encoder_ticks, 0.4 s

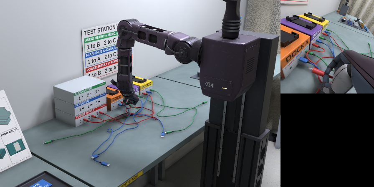R joints -3 104 -85 105 65 -44 -142, -12 -566 903, 1 -39 -92, -100 5 -3, 0, tips 15 30 90, 16 44 92, 5 38 53, -9 36 48, -18 35 43. Torso joints 773. Base. Camera 1269 555 1642, -72 -58 -37, -63 78 1
2016,3226,1080,3247,2787,1551,431,0,15,30,90,16,44,92,5,38,53,-9,36,48,-18,35,43,773,0,0,2048

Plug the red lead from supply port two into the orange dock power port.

2012,3154,1088,3124,2851,1567,359,0,15,34,88,17,40,90,5,38,53,-9,36,48,-18,35,43,773,0,0,2048
